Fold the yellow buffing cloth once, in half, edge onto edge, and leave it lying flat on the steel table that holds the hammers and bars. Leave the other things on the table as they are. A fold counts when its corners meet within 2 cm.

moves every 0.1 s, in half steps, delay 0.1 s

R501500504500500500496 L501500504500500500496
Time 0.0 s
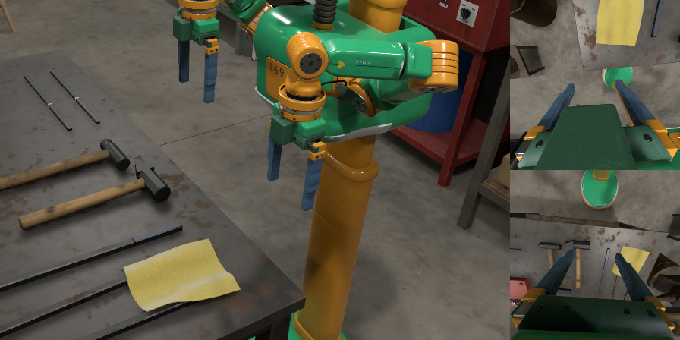C534 R481639521500600501557500418080e481590570 L523653461499600500443499582080e573598473

R503510497496504499500 L498506500503496503500
R507526486489512498494 L493518497506492509491
R509540478483518497500 L491528494509486512500
R512548471479522496494 L488534492512482516494
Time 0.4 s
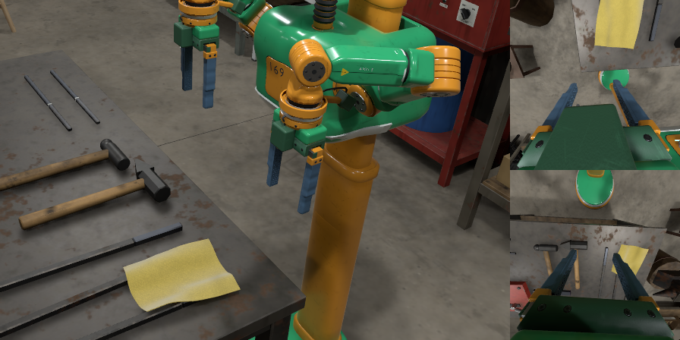C534 R482643519501600496552496414070e480591571 L522655460495600503440494580070e574600472

R511552467476526495500 L488538490514480517500
R513554466476526493493 L486538491514480517494
R513554466474526495500 L486538491514480517500
R513554466474526495494e498500502 L486538491512480518493
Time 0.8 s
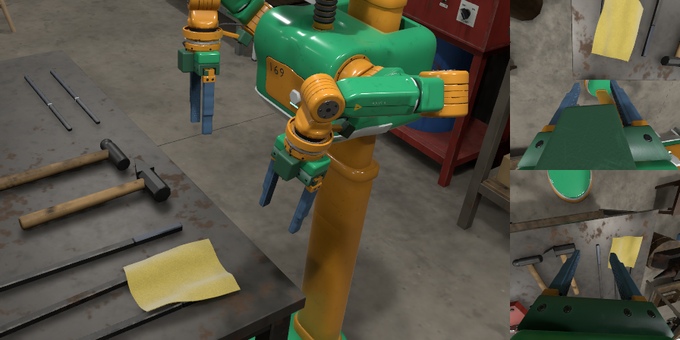C534 R485655511502598479534480408057e476592573 L519664457481597512431478568058e577607469

R513554466476526495500 L488538490512480518500
R513552466476524495494 L486538491514480517494
R513552466474524495500 L486538491514480517500
R513554466474526495500 L486538491512480518500
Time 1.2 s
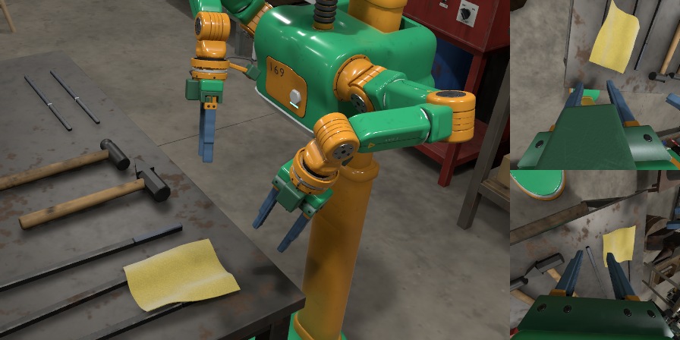C534 R487667503499593463516463408045e477592572 L516672455466592519425462554045e581615467

R512540479483518496500e523496473 L491528494509486512500
R509516494e488514492 L498512498503494505500
R503502503498502498500e460532506
R499500504498500498500e451542509
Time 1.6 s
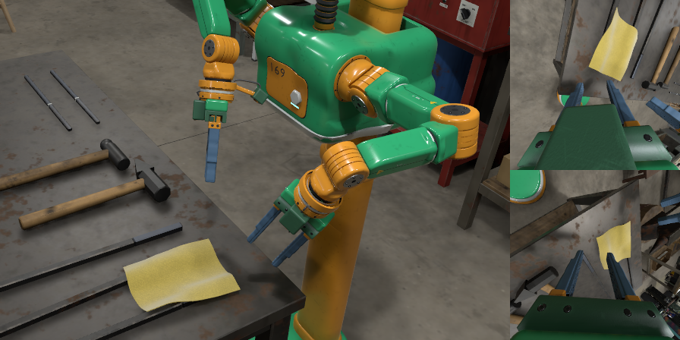C534 R489673498496589454505454411045e480592567 L515677453458588521424453546045e584620466

Re450550505
Re455554501
R503508495496506499494e466552495 L500506500503496503494
R508530482487516499500e486540481 L493520495508488510500
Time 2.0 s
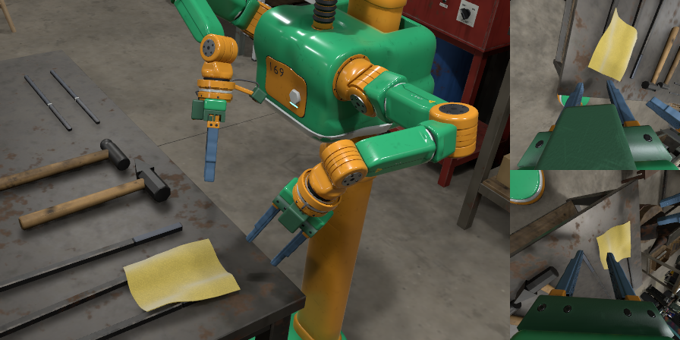C534 R489674498497588453505454412044e470602569 L514677453458588520424453546043e584620466

R512548471481522496493 L488534492512484516494
R516556468478524494500 L486538491514482517500
R514556468479520496500 L483540496512484516500
R509554474485512497500 L480544502506488511500
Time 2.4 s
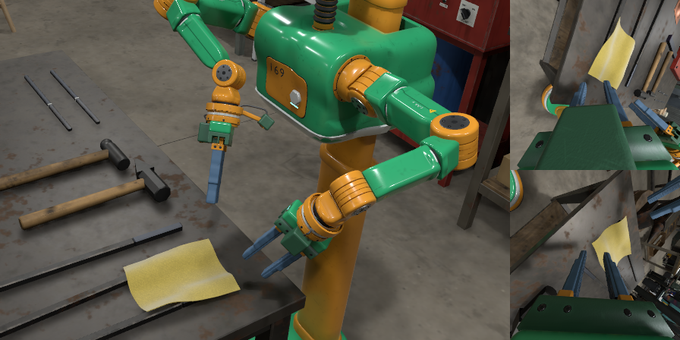C534 R491684491490582443489442419032e468611563 L512685451446581522426441532033e585625466

R502550479493506497500 L479544509
R499542484 L482540510
R498532490 L486530509500500500500
R499516496 L493514506
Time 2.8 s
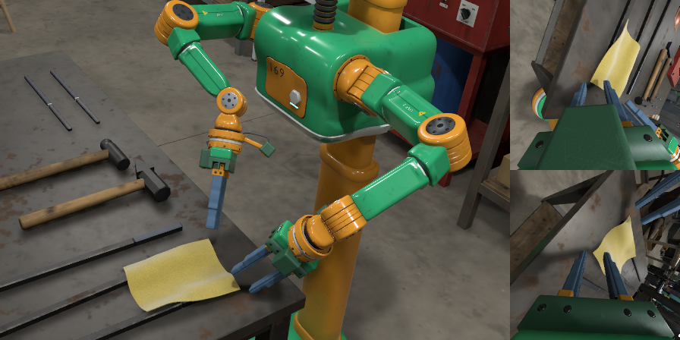C534 R491694486489579440485439422032e469622557 L508694452443579522426439528033e581625465

hold
hold
hold
hold
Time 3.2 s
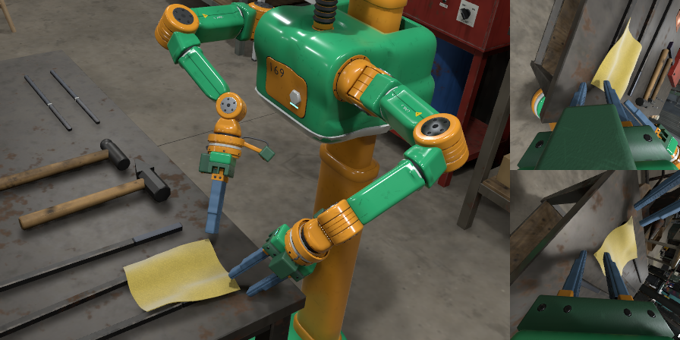C534 R491695486489579440485439422032e469624556 L507695452442579522426438528033e580625464

L501498504
R501500504 L501496506
R501500506
L503498505
hold
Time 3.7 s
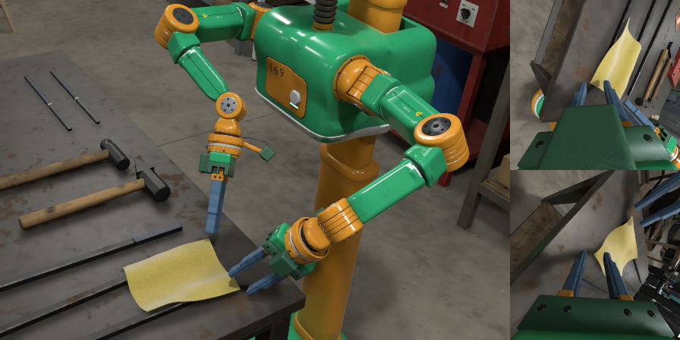C534 R491695486489579440486439422032e469624556 L507695452442579522426438528033e580625464

hold
hold
R498502500 L501500504
R496504499 L499504504
R493506497 L497506503
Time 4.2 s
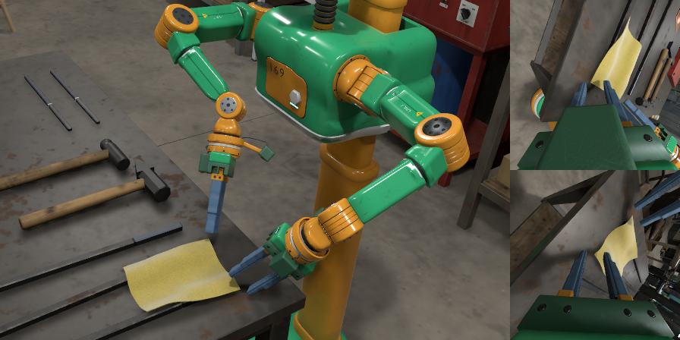C534 R491695486489579440486439422032e469624556 L507695452442579522426438528033e580625464

R493506497 L497506503
R494506499 L499506504
R494506499 L499504504
R493506497498500500500 L499504504
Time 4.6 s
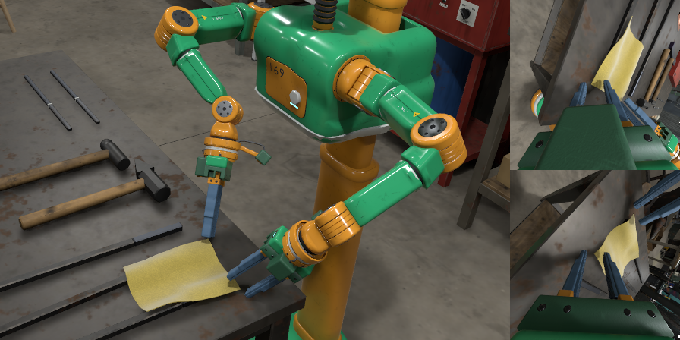C534 R489697485489579440486439422032e469625556 L507697452443579522426439528033e579625464

R500498502 L500498502
hold
R500500502
R503500503500500500500
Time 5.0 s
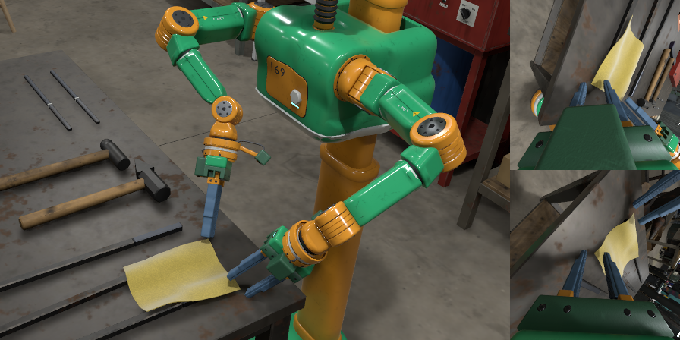C534 R489697485489579439486438423032e469625556 L506697452443579522426439528033e578625464

L503496505
hold
hold
L500502502
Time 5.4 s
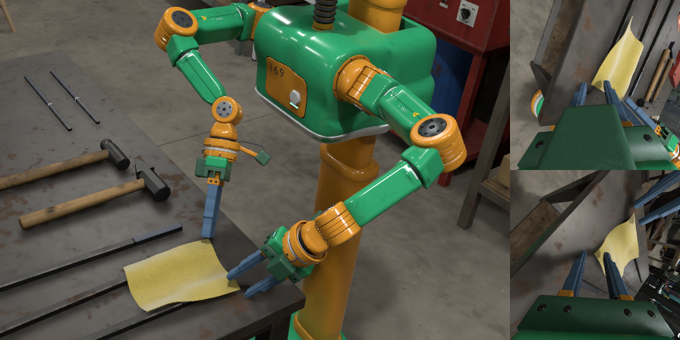C534 R489697485489579439486438423032e469625556 L506697452442579522426439528033e579625464

L500504502
L501504504
L501504504
L501504504
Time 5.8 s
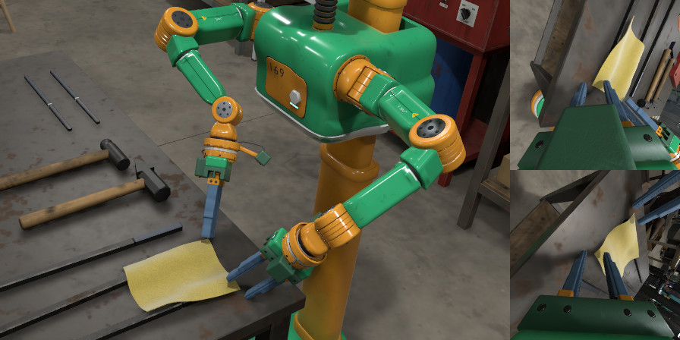C534 R489697485489579439486438423032e469625556 L506698452443579522426439528033e578625464

L501498504
hold
hold
hold
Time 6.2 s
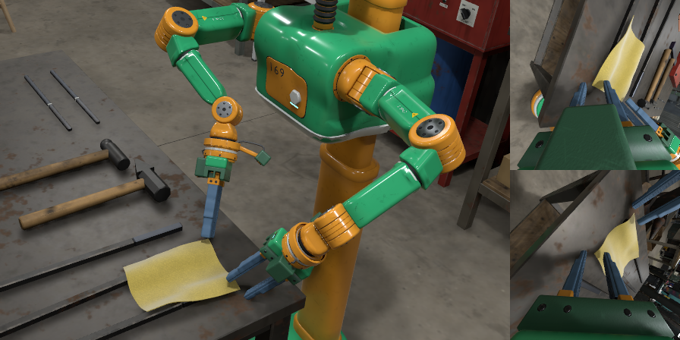C534 R489697485489579440486438423032e469625556 L506698452443579522426439528033e578625463

hold
hold
R502500498 L501500504
R500500492 L497500505
R499502486 L490502508
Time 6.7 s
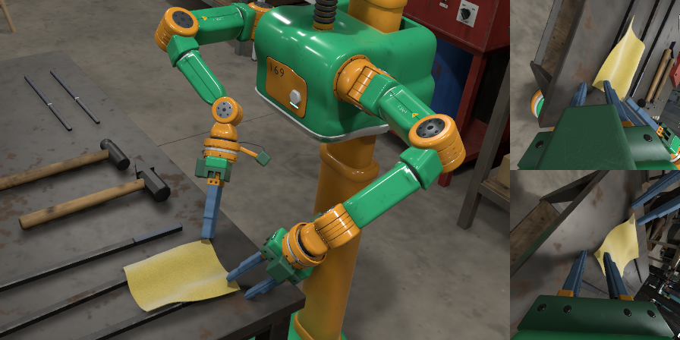C534 R489697484489579440485438423032e469625556 L506698452443579522426439528033e578625463

R496502482 L484502510
R494502483 L479502509
R493500487498500500494 L481502506500500502493
R496502491 L485502505
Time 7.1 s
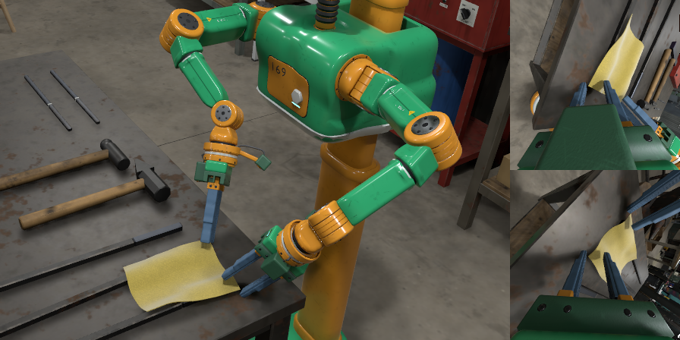C534 R489697481488579440486439422032e471626554 L504698453443579521426439528033e575624463

R497502495
R500498500 L499498504
L501498506
hold
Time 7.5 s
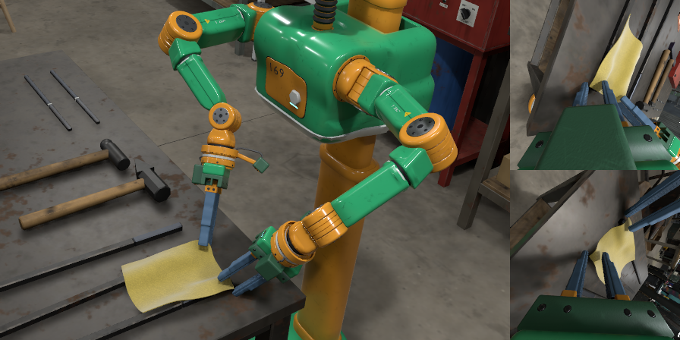C534 R488697479488579439486438423026e471626553 L502698454442579522426438528026e575625463

R501498504500500500487 L503498503500500500487
hold
L501496504
R501498504
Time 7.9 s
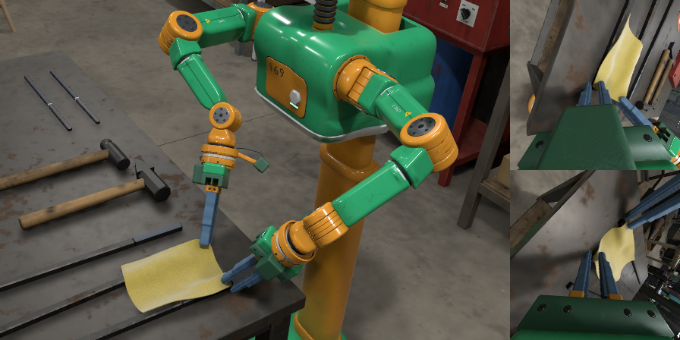C534 R488697479488579439486438423013e471626553 L502698454442579522426438528013e575625463

hold
hold
hold
R500500502
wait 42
R501500504500500500493 L500498502500500500494
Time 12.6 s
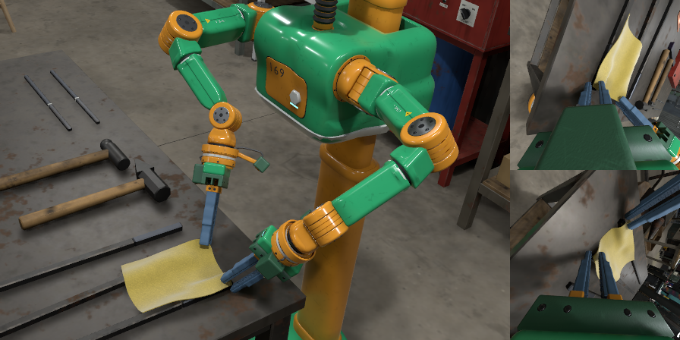C534 R488697479488579439486438423013e471626553 L502698454442579522426438528013e575624463

R501498504500500500493 L500498502500500500494
L503498503500500500495
R500500502500500500495
hold
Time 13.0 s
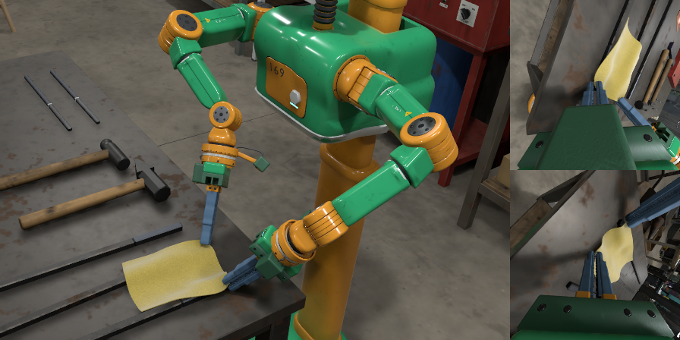C534 R488697480488579440486438423003e471626553 L502698454442578522427438528002e575624463

hold
hold
hold
R508486509502508491500 L511486506505490493500
R516470515507514484500 L524472509509480486500
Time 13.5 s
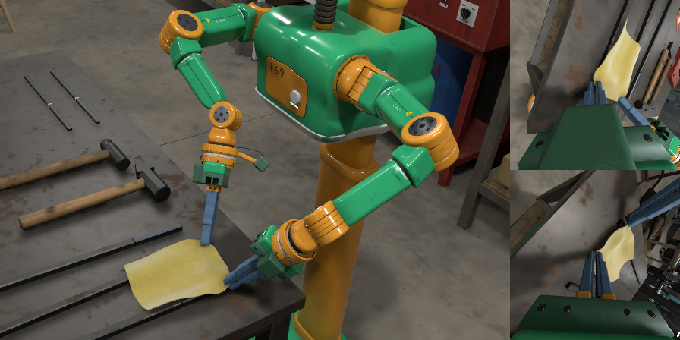C534 R488697480489579440485439423002e471626553 L503697454442579522426438527002e575624463

R521464522508518480500 L532462516512476481500
R523464524510520479500 L537462519514474481500
R528470525510520479500 L541468518514472481500
R530474524509520478500 L543474517514470481500
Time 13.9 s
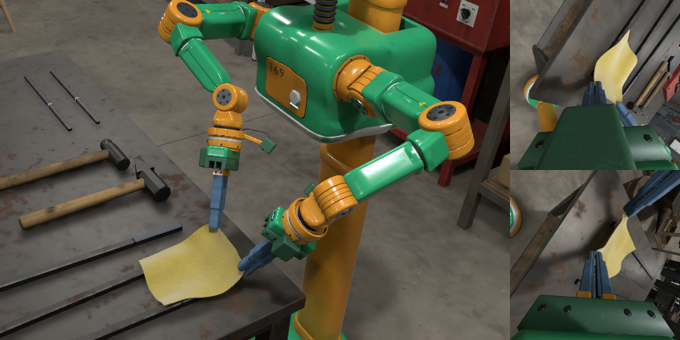C534 R493689483493584446466447422002e471620555 L509690457448583520416446506002e581620465

R528478527509522478500 L543476519516470478500e520470516
R526480527512522479500 L543478521516472478500e512460518
R529486529512522479500 L546484523514472479500
R531490530512520479500 L548488522514470479500
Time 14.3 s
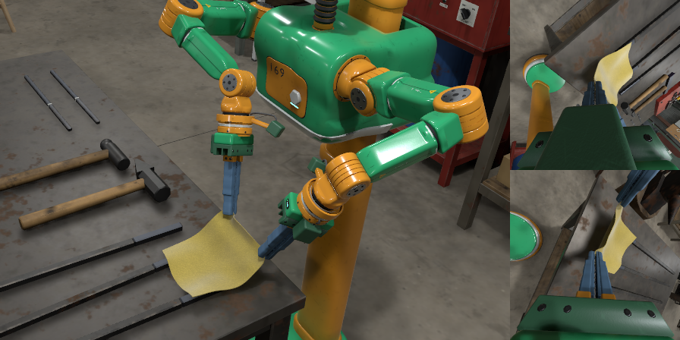C534 R499684488499588453446460426002e471618556 L517685461455587520411458482002e586615469

R533494528509520478500 L546492525516472480500
R535496527509520478500 L545494527516472480500
R532496526508518480500 L540496526514476481500
R525496521507516484500e502494500 L535496521511480483500
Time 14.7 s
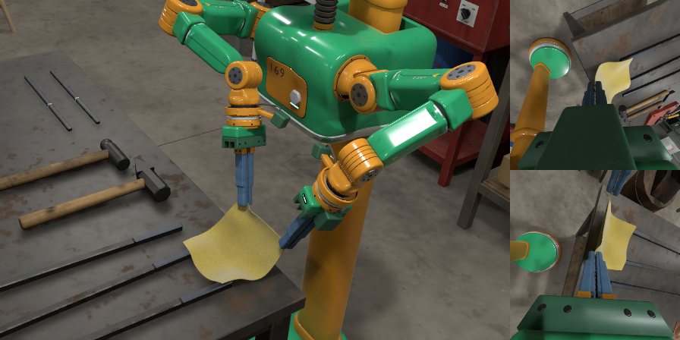C534 R507683493507591458430474433002e471617556 L526684466463590522412474460002e589607474

R515498513506510489500 L521498514506488491500
hold
R501500504500500500500
hold
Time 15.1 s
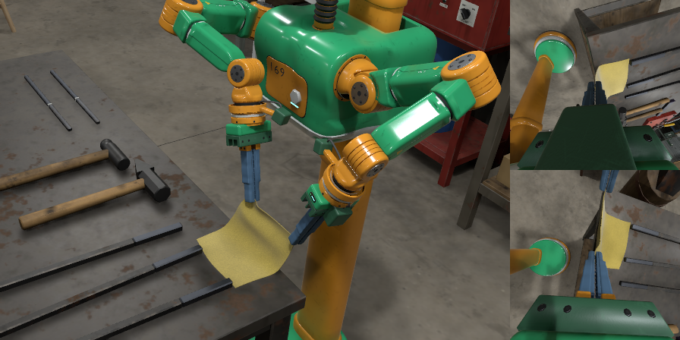C534 R509682495510591461425481437002e471616556 L529683468467591524414481453002e589604476

hold
hold
R486510501500506500500 L485508499502494498500
R473522498502514498500 L466520493502490498500
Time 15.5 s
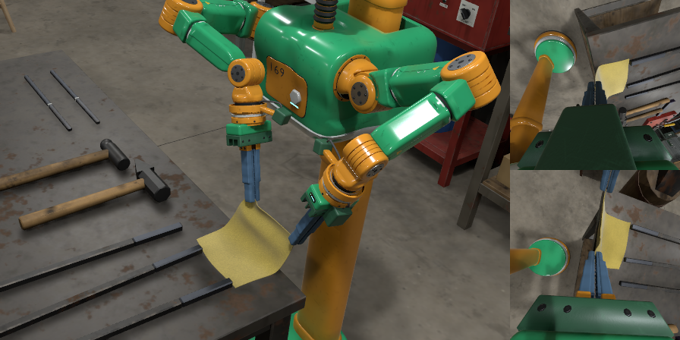C534 R509683495510591460425481437002e471616556 L529684468467591524414481453002e589604476

R462530496503520495500 L453530490502486498500
R458532495501522496500 L448532489502484498500
R458532493501524496500 L450530488502482498500
R459528492501526496500 L453528490502480498500
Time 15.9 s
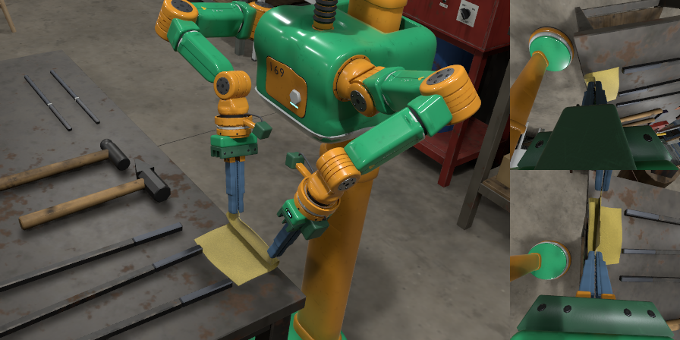C534 R502688494508592460417484447002e469620557 L521689466468592523418485445002e580607470

R461524490502524498500 L457526491502482500500
R465522487502520498500 L463524490502486500500
R468520486500516498500 L467520489502488500500
R473516489500514498500 L471516490502488500500
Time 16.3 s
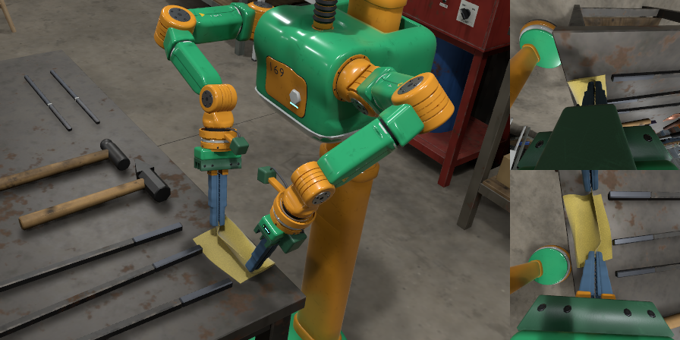C534 R493695491503592461408488463002e468624557 L511696462467592521426488434002e570609466

R483510496500510498500 L483508496
hold
hold
R503498503
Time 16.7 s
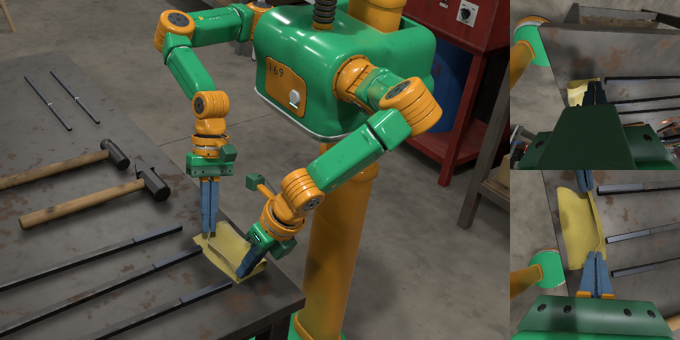C534 R490697489502592461406489468002e468627557 L508698461467592520429489431002e565611465

hold
L498500502
R499500504500498500500 L501500506500498500500
R496498509500496500500 L505500513500494500500
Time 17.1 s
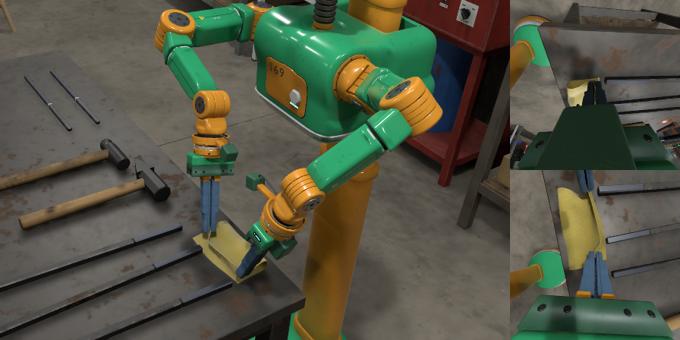C534 R490697489502592461406489468002e468627557 L508698461466592520429489431002e565611465

R494498511500494500500 L506498519500494500500
R494500511500494500500 L509498521500494500500
R496500509500494500500 L505500515500494500500e506500501
hold
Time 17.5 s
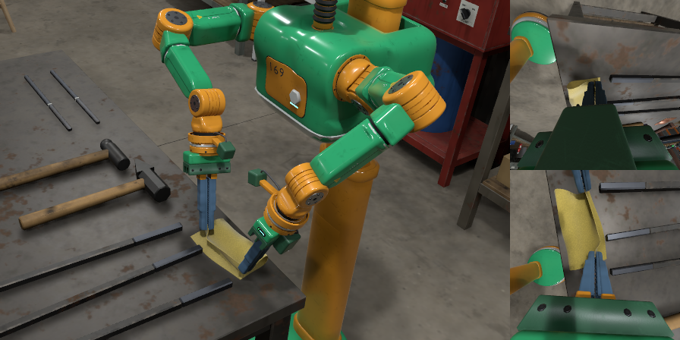C534 R488697491504592461407489464002e467627558 L509697464465592518432488428002e566609466

L503500503
hold
hold
hold
R499498504498500500516 L501498504500500500516
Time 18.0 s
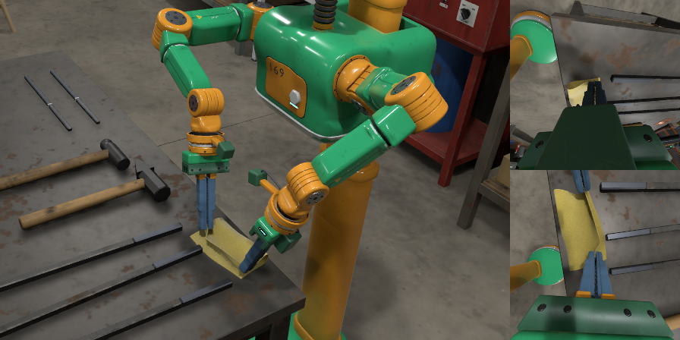C534 R488697491505592461408489463002e467627559 L509698465465592518433489427002e567609466

L500496502
R500496502 L500494502
R500492502 L500492502
R501480506 L504480501
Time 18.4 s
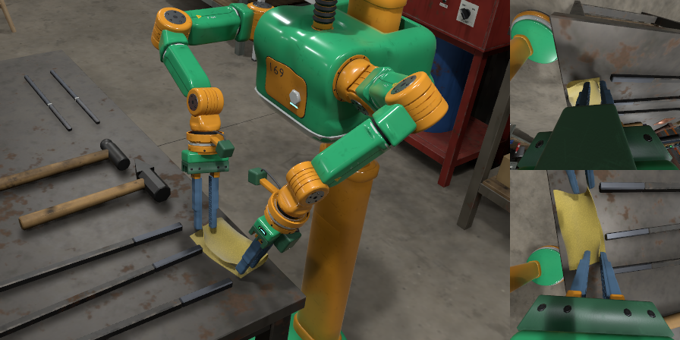C534 R488696491504592461408489463018e466626559 L509697464465592518433489427018e567609466

R502470510 L507470503
R513470512 L510470516
R523476513502500500492 L511476532498500498492
R534490513 L512490547
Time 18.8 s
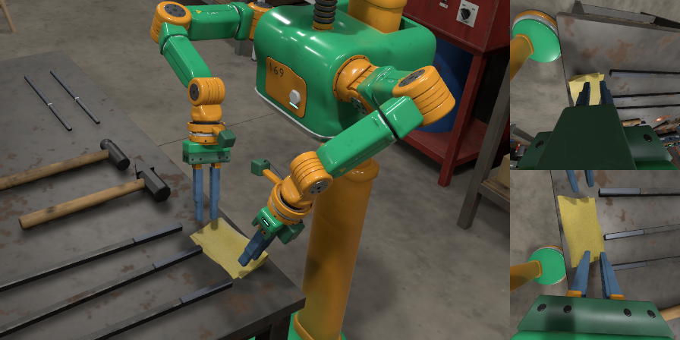C534 R489691492504592461408488463018e466623560 L510692465465592518433489427018e570607467

R537504512500500500486 L511504553500500498486
R533512511 L510514547
R526514509 L508516537
R516510507 L505510523
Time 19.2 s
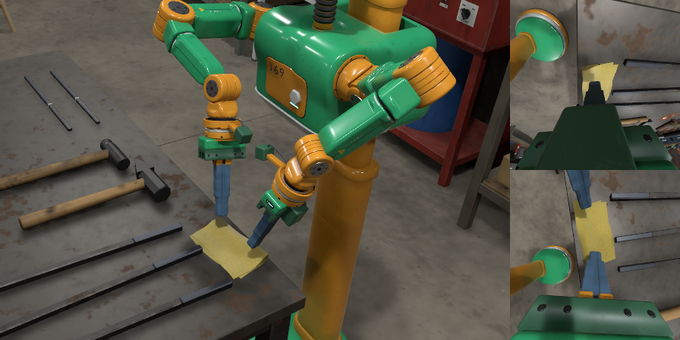C534 R496691494504592461408488463000e467622559 L512692475466592517433488427000e569601471

hold
hold
hold
hold
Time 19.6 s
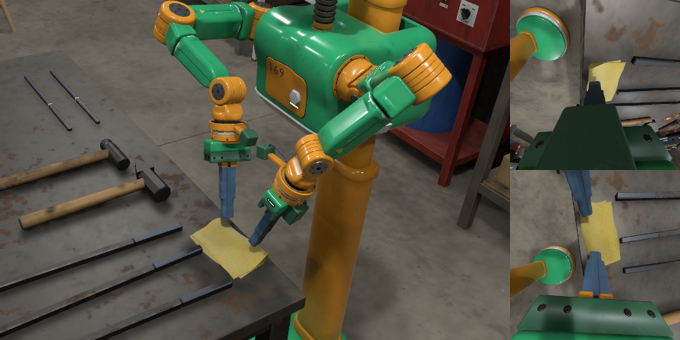C534 R498692495504592461408488463000e468622558 L512693478466592518432489427000e567600471

R500500502
Re503494497 L500500502
hold
hold
hold
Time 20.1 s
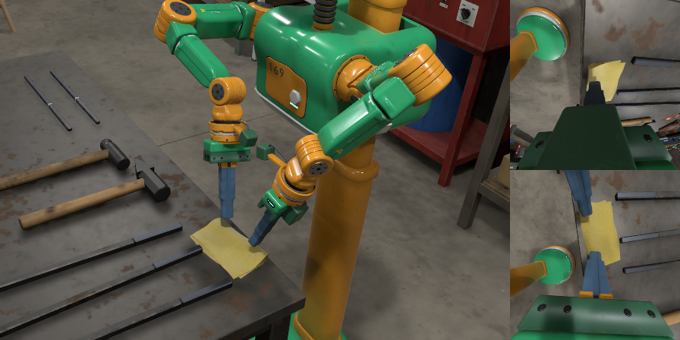C534 R498692495504592461408488463000e468622558 L512693478466592518432489427000e568601471

R501510504 L497510497
R501520506 L498520490
R501526506 L501524494
R501526506 L506524501
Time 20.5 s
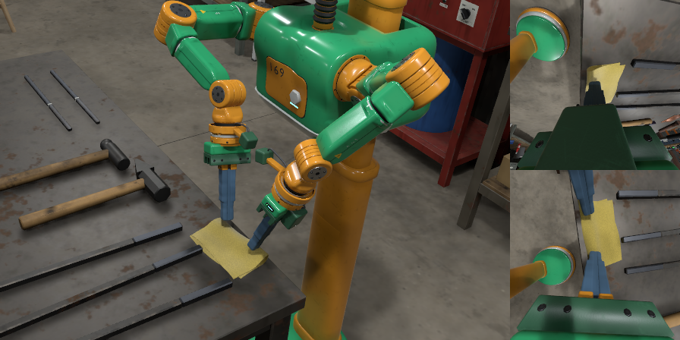C534 R498694495504592461408488463000e468623558 L512695476466592518432489427000e567602469

R501522506 L509522506
R501520506 L510520508
R501512504 L505514505
hold
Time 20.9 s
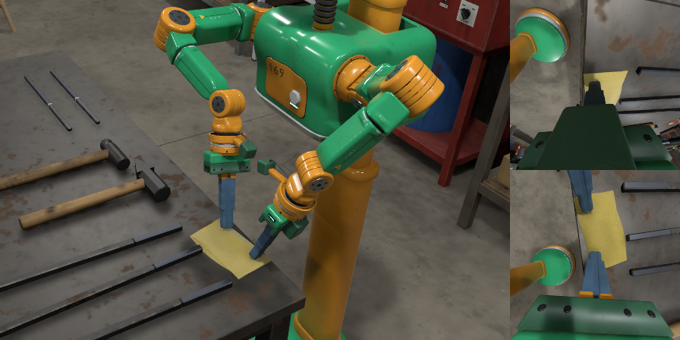C534 R498700496504592461408488463000e468626557 L513700477465592518433489427000e565604468

hold
hold
hold
L502506502500500500500
hold
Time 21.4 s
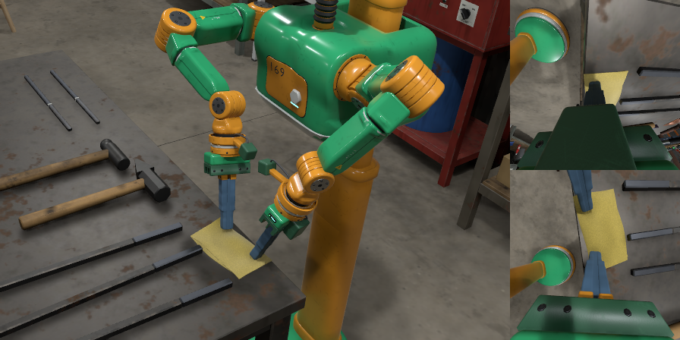C534 R498700496504592461408488463000e468626557 L513700477465592518432489427000e565605468

R500502500
hold
R500500500
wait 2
R500484500 L500490502
R500464502500500500510 L502470502500500500510
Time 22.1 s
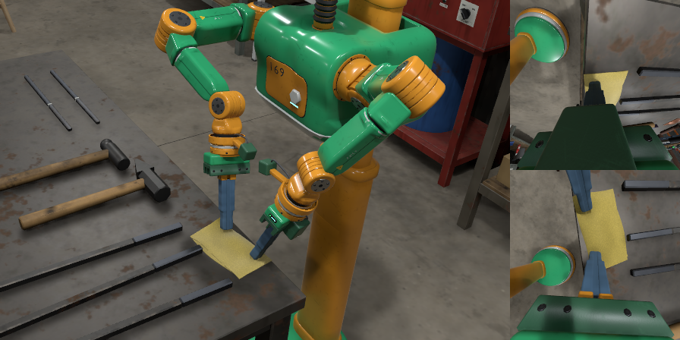C534 R498700495504592461408488463000e468626557 L513700477465592518432488427000e565605468

R501450506 L504452501500500500500
R500442510500500500529 L507440503500500500524
R499434515 L511432502
R499430515500500500520 L512428499500500500521
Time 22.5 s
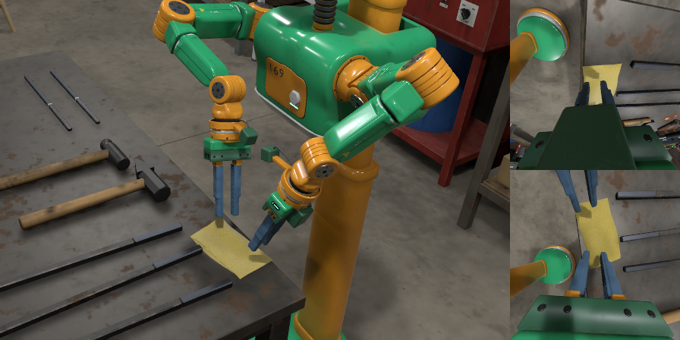C534 R498690496504592461408489463029e468620559 L514691476465592518433489427029e572601471

R499432515 L512428497
R499434515500500500511 L512432497500500500511
R499446513 L510446498
R500462510 L508460500
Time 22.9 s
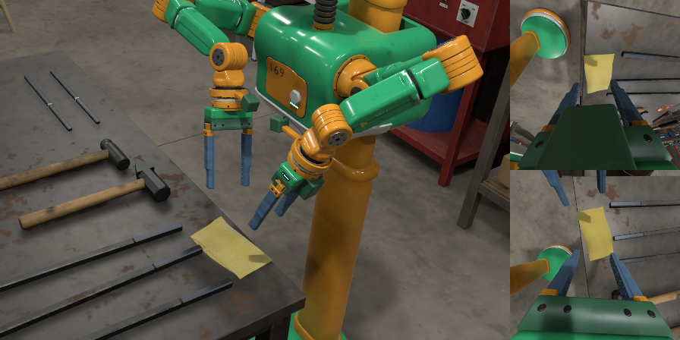C534 R498675499504592461408488463060e467613564 L516676475465592518433488427061e581598477

R499480506 L504478501
hold
hold
hold
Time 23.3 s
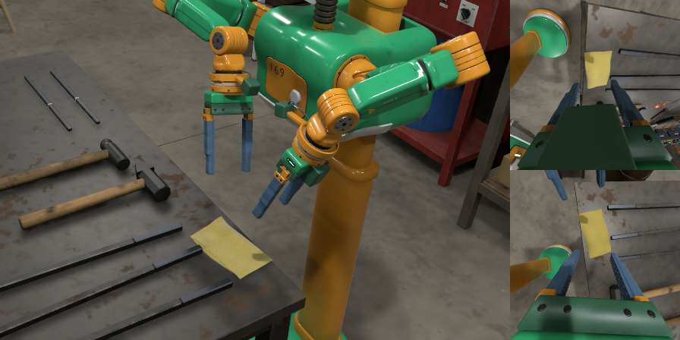C534 R497670500504592461408488463060e467611565 L517671475465592518433488427061e584597478

L501498504
hold
R503498503
hold
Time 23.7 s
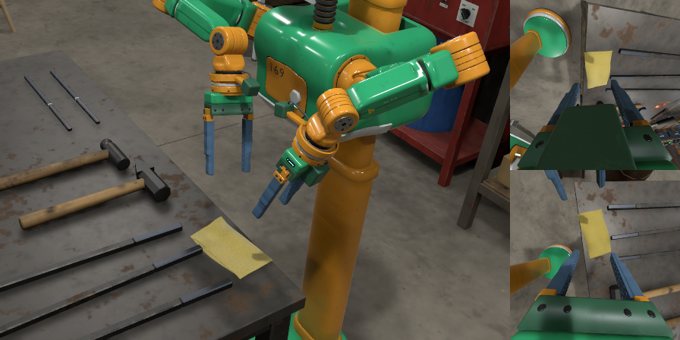C534 R497670500504592461408489463060e467611565 L517671475465592518433489427061e584597478

R501500504
R501500504
hold
hold
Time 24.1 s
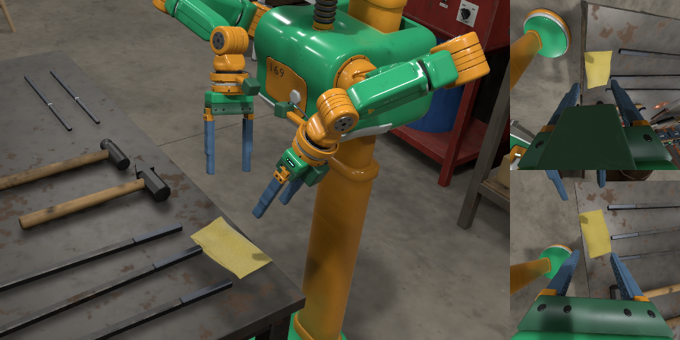C534 R498670500504592461408489463060e467610565 L517671475465592518433489427061e584597478

hold
hold
hold
